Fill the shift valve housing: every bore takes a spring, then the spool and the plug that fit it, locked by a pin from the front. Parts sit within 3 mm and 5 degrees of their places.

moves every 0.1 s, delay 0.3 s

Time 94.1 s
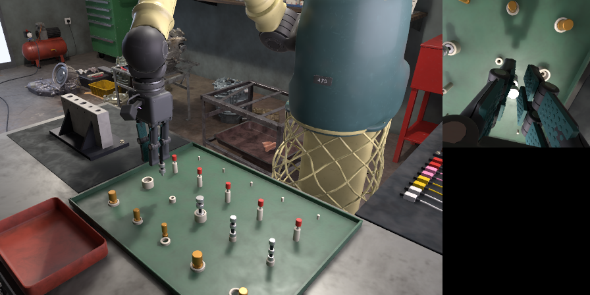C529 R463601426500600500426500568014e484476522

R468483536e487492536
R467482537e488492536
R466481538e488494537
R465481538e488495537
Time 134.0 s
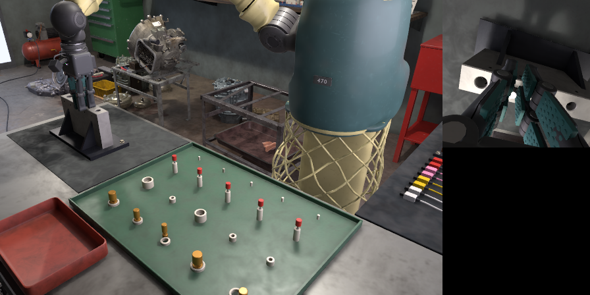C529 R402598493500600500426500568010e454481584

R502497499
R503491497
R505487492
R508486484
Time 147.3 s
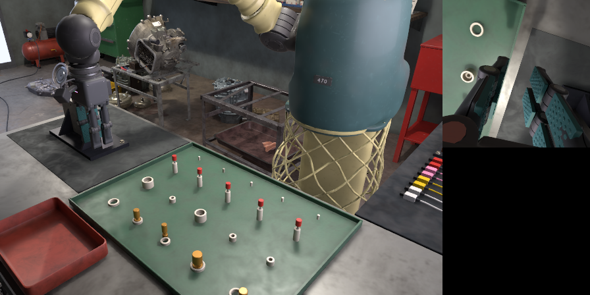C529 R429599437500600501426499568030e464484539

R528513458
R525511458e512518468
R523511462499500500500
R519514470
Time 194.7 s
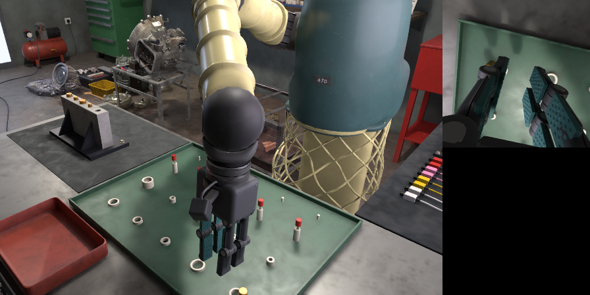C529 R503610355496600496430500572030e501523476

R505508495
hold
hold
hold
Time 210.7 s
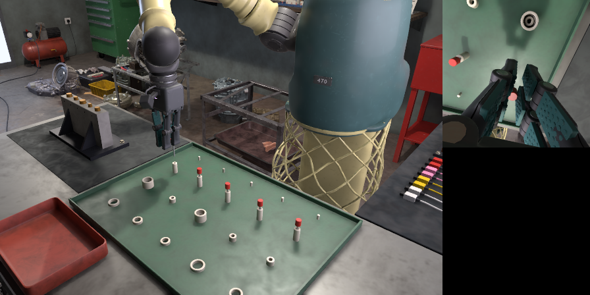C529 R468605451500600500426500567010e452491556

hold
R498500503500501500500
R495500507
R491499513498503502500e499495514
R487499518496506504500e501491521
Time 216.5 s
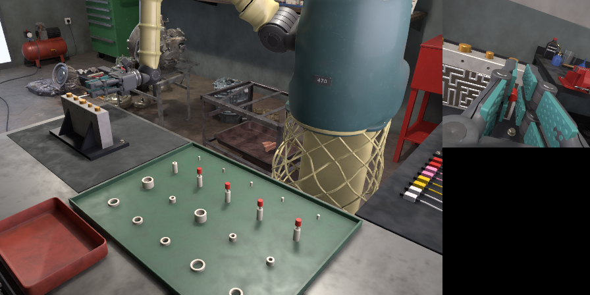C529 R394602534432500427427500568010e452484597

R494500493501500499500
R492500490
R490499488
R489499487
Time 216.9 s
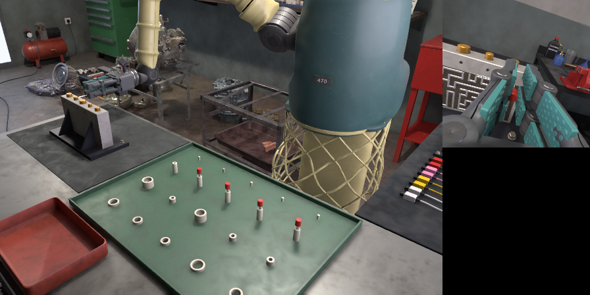C529 R393602532433502426426500567010e452484596

R489499487
R493500490
R495500493
hold
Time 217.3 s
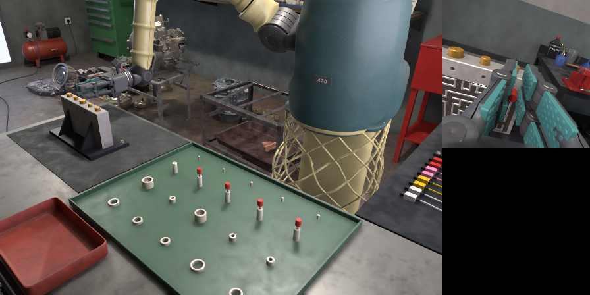C529 R388602527433502426426500567011e451484593

R500500498
hold
hold
R500500498500500500519
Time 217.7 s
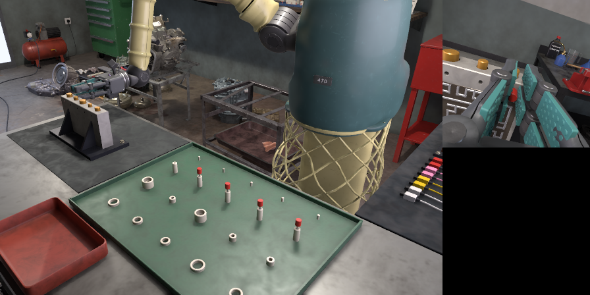C529 R386602524433502426426500567010e451485592

hold
hold
hold
R501500501
R506500507
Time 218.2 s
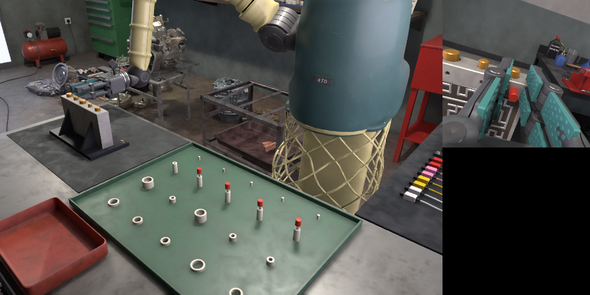C529 R387602524432502426426500568030e451485592

R513500508501500499500
R520499504503500498500
R526500495505500496500
R530501484508500493500e517479483
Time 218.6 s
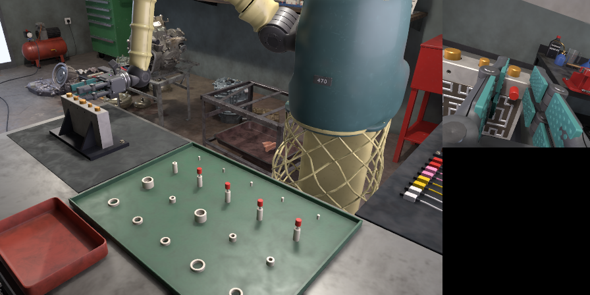C529 R387602526433503426426500568030e451485592

R533501475510500491500
R536498469512500489500
R539498466513500488500
R542500464514500488500
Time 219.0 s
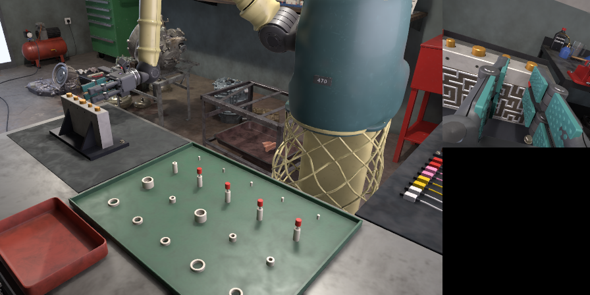C529 R398602524433512427426500568030e456478588

R543503464514499488500
R542504465513499487500
R541503465513500487500
R541501464514500488500
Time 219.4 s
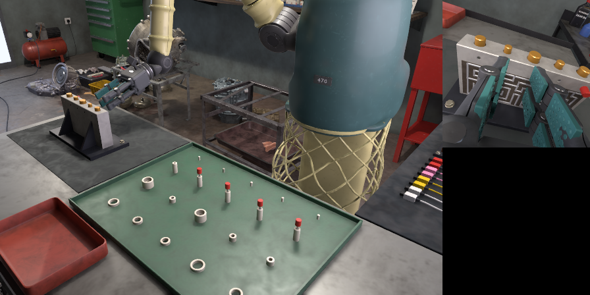C529 R414602509437537432426500568030e471465571

R541501462514499488500
R540502462513500488500
R537503462513500487500
R536504460514499487500
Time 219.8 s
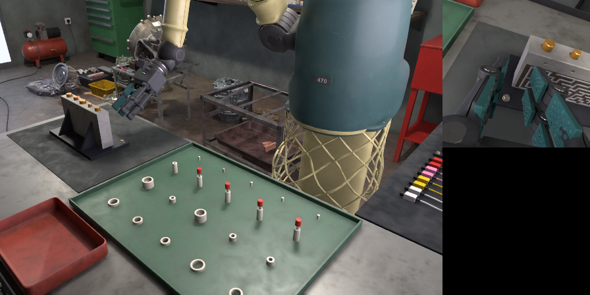C529 R432604494446560441426500568030e492455552

R535504460513499488500
R535505460513500488500
R534504460513500487500
R535503459513500487500
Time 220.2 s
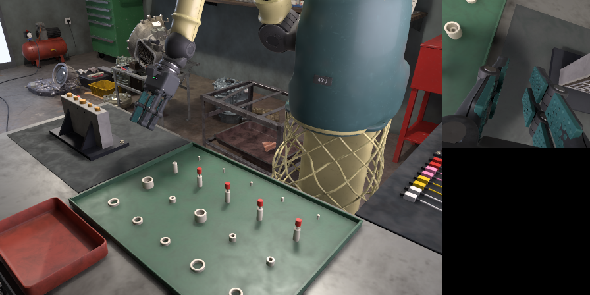C529 R449606477459580455426500568030e511451538

R534503460513499488500
R532503460513499488500
R530503461512500488500
R527503463511500489500
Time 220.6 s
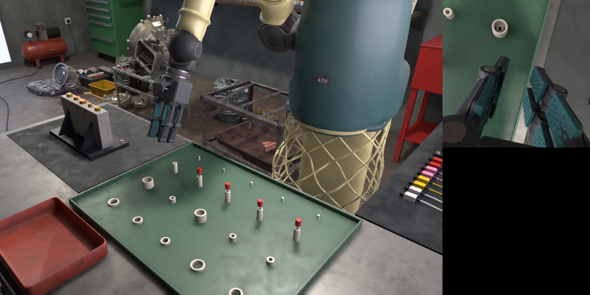C529 R464608460474593473427500568030e521454527

R523503468509500491500
R519503475507500492500
R514504482505500494500
R508505489503500496500
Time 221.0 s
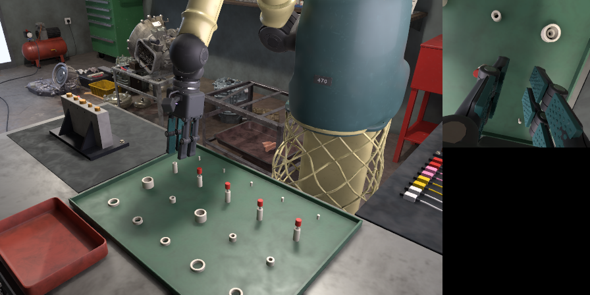C529 R478609443491599491426499568030e523460516

R505505494
hold
R501500500
hold
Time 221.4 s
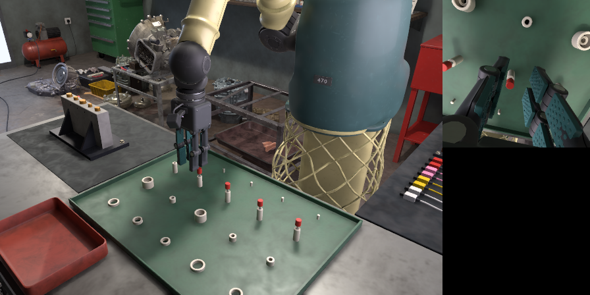C529 R485611435500600500426500568030e521466509

hold
hold
R500500500
R499500500
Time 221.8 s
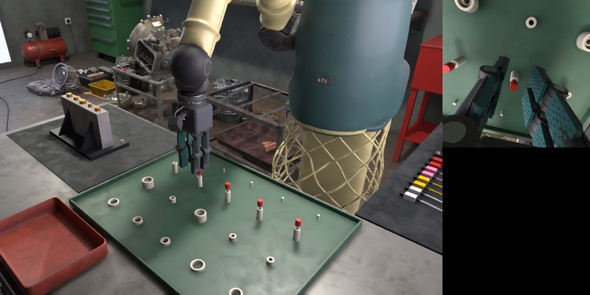C529 R485611434500600500426500568030e521466508

hold
hold
hold
R501506502
R502512503
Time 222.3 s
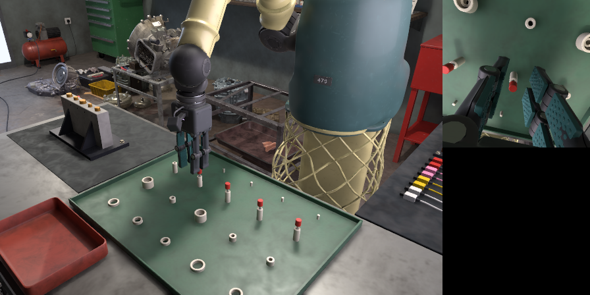C529 R485612434500600500426500568030e521466508

R501514502
R501513501
R501509501
R500504501
R500501501
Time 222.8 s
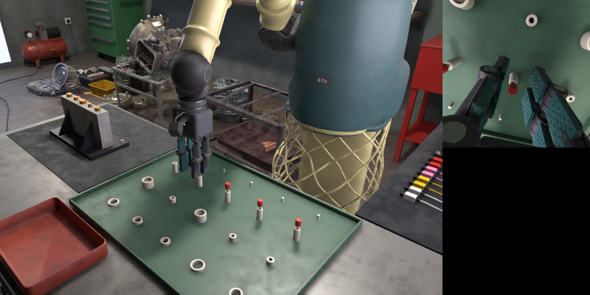C529 R485616435500600500426500568030e520468507

hold
R500500500500500500477
hold
R501500500
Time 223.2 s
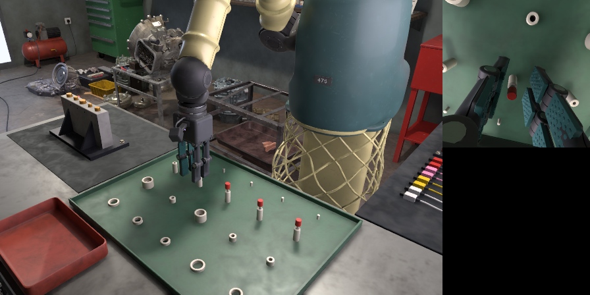C529 R485618435500600500426500568030e519469506

hold
hold
R500495500500500500496
R500489501
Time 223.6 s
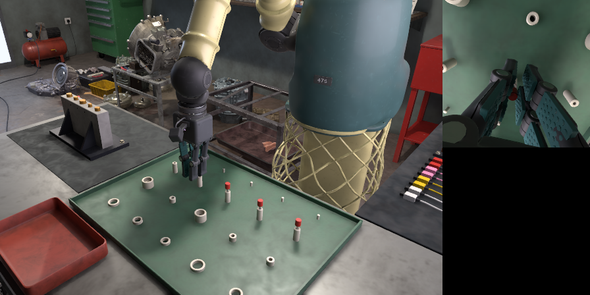C529 R485618435500600500426500568011e519469506

R501482501
R501477501
R501478501
R501481500
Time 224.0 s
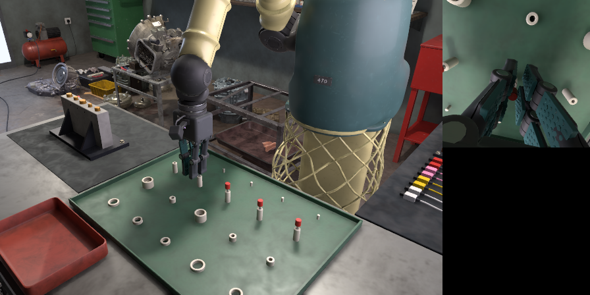C529 R485616435500600500426500568011e520468507

R500487499
R500492499
hold
hold
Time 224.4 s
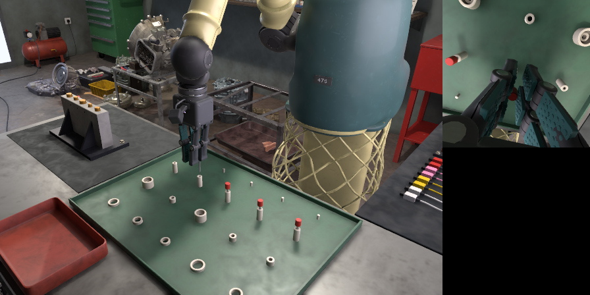C529 R486607435500600500426500568011e522463511

hold
R497499504499500501500
R493499508498500503500
R488498515495500505500
R482498521492500507500
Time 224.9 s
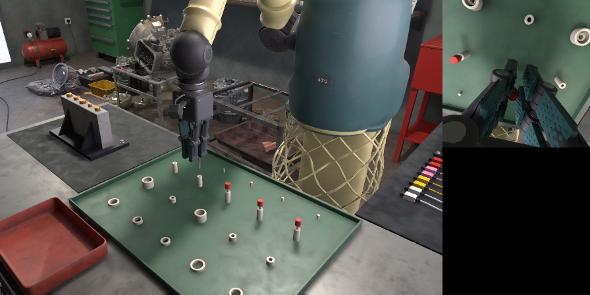C529 R486605435500600500426500568011e523462512

R474496528489500510500
R469496532488500512500
R467497534487500512500
R467498535487500512500
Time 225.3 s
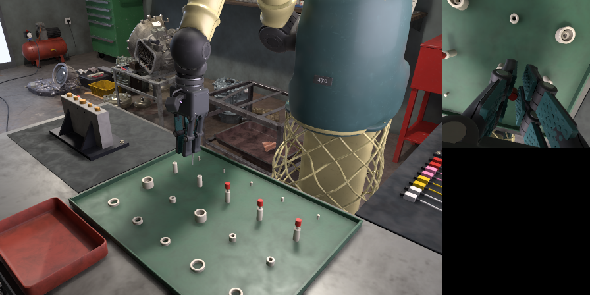C529 R480605441493599492426500568011e523459517

R467498538487500513500
R468497540486500513500
R470497540486500513500
R470499540487501513500
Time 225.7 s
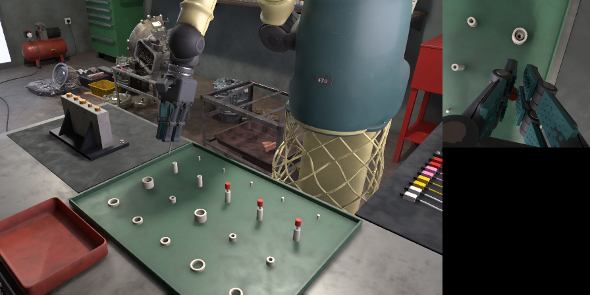C529 R466604456477594473426501567011e522452528

R469500539487501513500
R467500539486500514500e470506515
R465500539486500513500e462509517
R463500538487501513500e454513521
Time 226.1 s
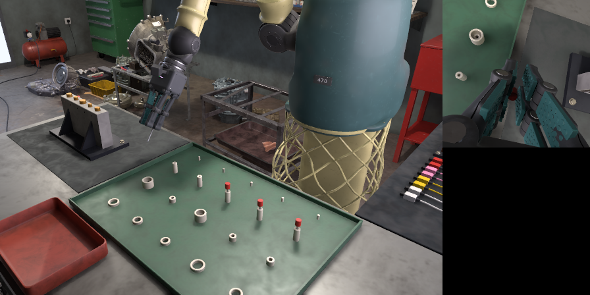C529 R453603473460580455426501567011e516450538

R462500537487501513500e449517525
R463500538486500513500e447521529
R465500539486500513500e445525533
R467500538486501513500
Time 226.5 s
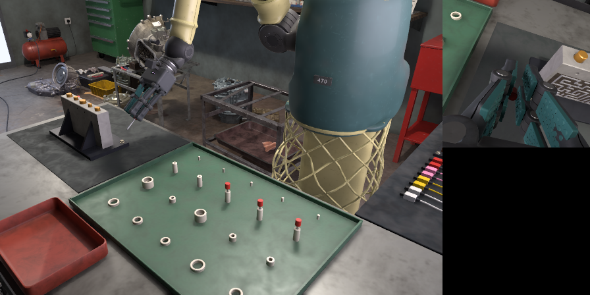C529 R437602490446560441426500567011e499453547

R468500538486501513500
R469501538486500513500
R470501535487500512500
R472502531488500511500
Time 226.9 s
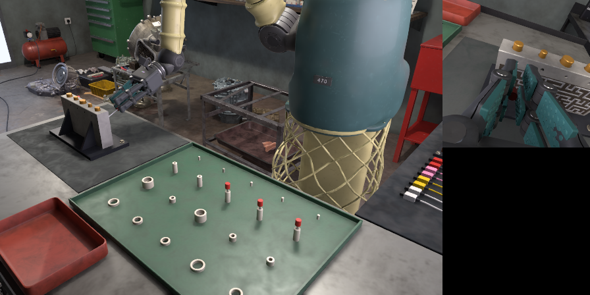C529 R422602506437536431426500567011e476463562

R476502525491500509500
R481501518493500507500
R485500509495501505500
R488500503497501503500
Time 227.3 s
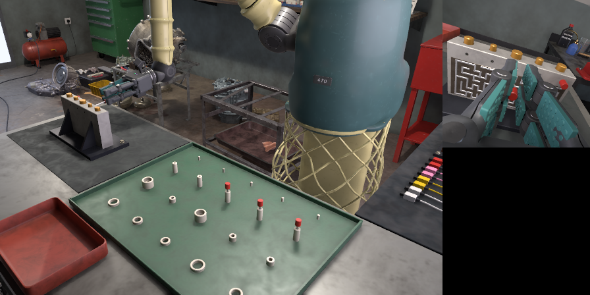C529 R410602521433512427426500567011e459476576

R493499500
R498499500
hold
hold
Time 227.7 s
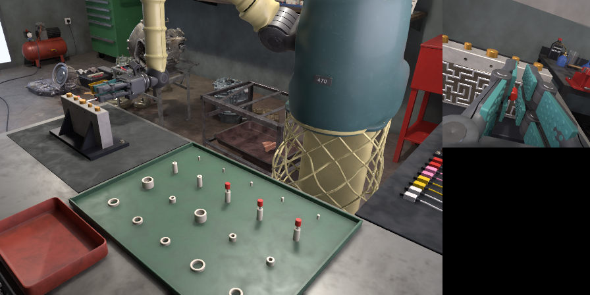C529 R402603527432501426426500568011e452483582

R500498498501500499500
R500497496
R500497496501500499500
R499498496
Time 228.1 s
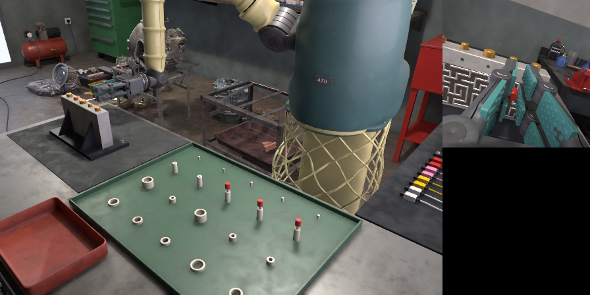C529 R402602527432500426426500568011e452483582

R497499496
R495499494
R492499490
R490498488
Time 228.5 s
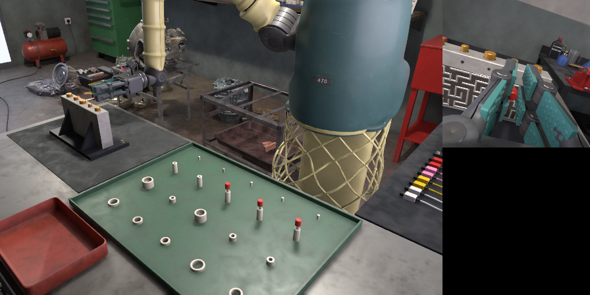C529 R401602525432502426426500568011e454481581

R490498487
R491499487
R493499490
R495499493500500500500
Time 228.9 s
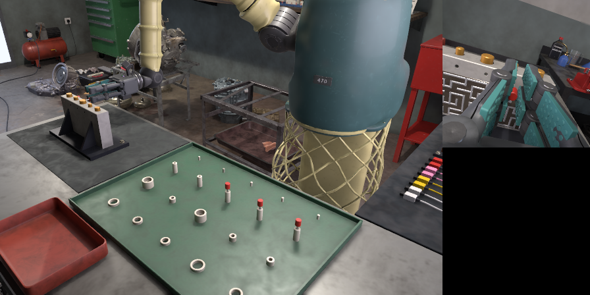C529 R398601521432502426426500568011e454482579

R498499496
hold
hold
R501499498500500500519
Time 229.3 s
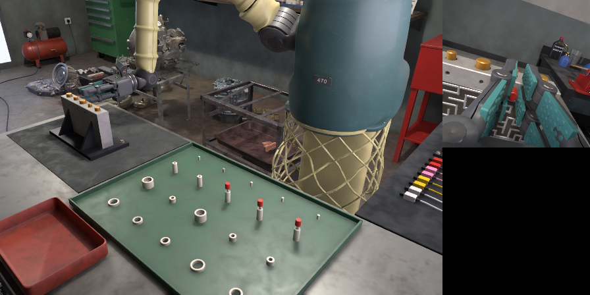C529 R394601517432503427427500568011e453482577

hold
hold
hold
R502500502
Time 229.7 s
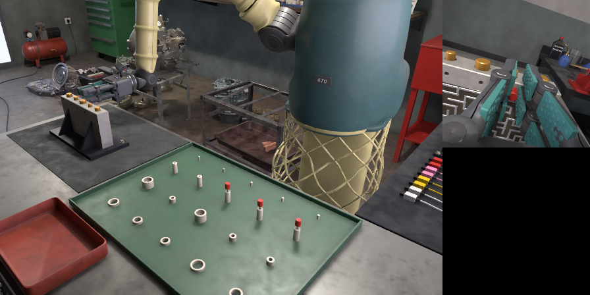C529 R394601517432503427427500568016e453482577

R507500506
R513500507501500500500
R518499504502500498500
R524499494504500496500
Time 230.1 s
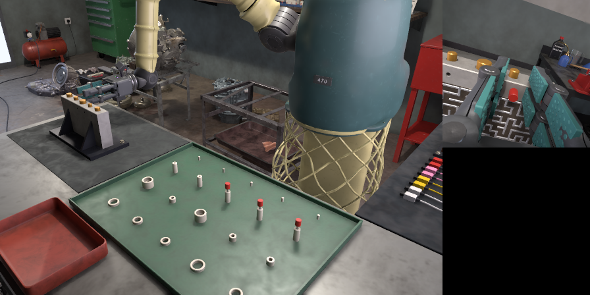C529 R395601517432503427427500568030e454482577

R528500482507500494500
R532502471510500491500
R535503465511500490500e532474469
R537502462512500489500e538473466
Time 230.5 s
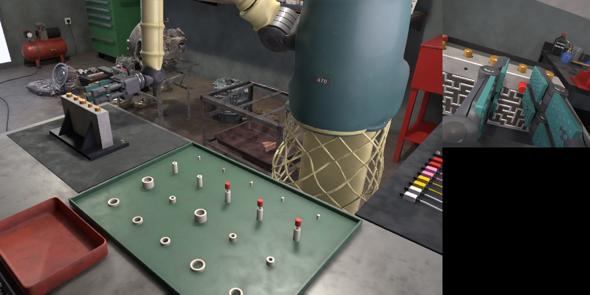C529 R402601518432507427427500568030e456479576

R538500461512500488500
R539499461512499489500
R540500462513499489500
R539502463513500488500
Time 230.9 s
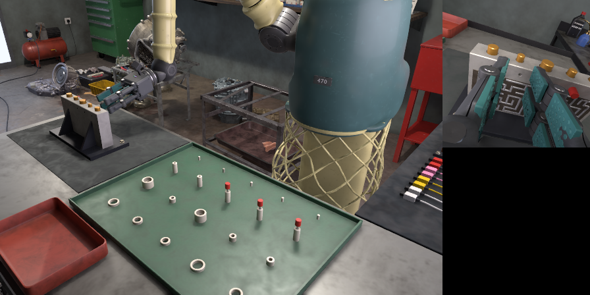C529 R416603504434528430427500568030e470468562

R539501462512500488500
R539501461512499489500
R538502462512499489500
R537503462512500489500
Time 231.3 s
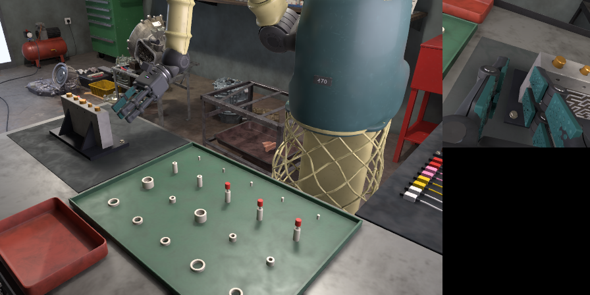C529 R433603488441551437427500568030e491458546

R536503462512500488500
R536503463512499488500
R536503463512499488500
R536504463512500489500
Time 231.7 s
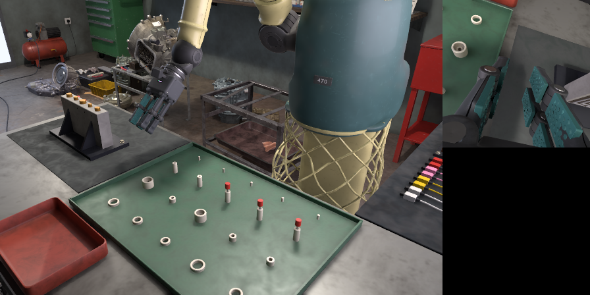C529 R450605471451570448427500568030e513453533

R537504461512500489500
R538504461512499489500
R538502462512499489500
R537502463512500488500
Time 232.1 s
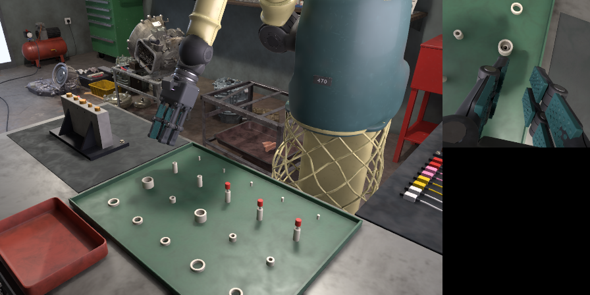C529 R466606454465586462427500568030e528454523

R537503464512500488500
R536505466511500489500
R534504468510499490500
R529504473508500491500e487514485
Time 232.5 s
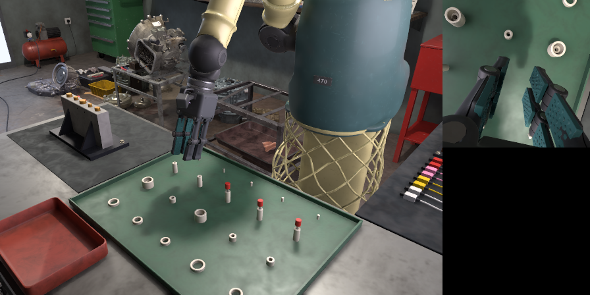C529 R483608438480596479427499568030e538459512

R523504479506500493500e482512489
R515505485505500495500e488511490
R509505490503500497500
R505504494501500498500
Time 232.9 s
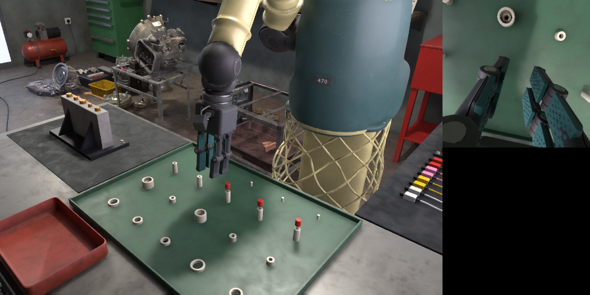C529 R498609424494600495426499568030e538466503

hold
hold
hold
hold
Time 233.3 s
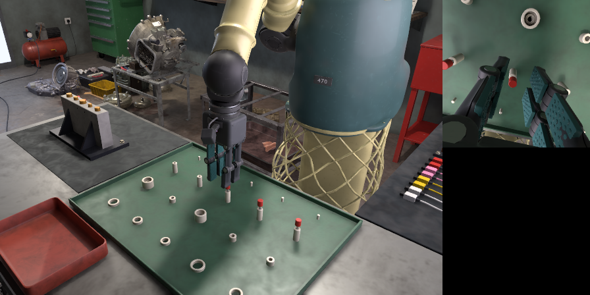C529 R503611419500600500426499568030e535470500

R500506499
R499513498
R499515499
R500512500
